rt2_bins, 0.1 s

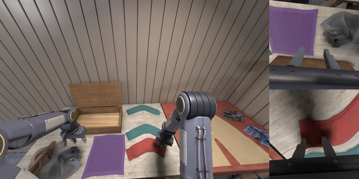R 373 -235 65, 2 3 -100, 44 90 3, 40. L 367 310 221, 0 0 -100, 1 100 0, 50. Base. Camera 61 -6 796, 83 -6 -56, -8 -100 0

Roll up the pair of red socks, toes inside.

0 125 123 125 131 127 127 161 128 128 128 128 128 128 138 128 128 128
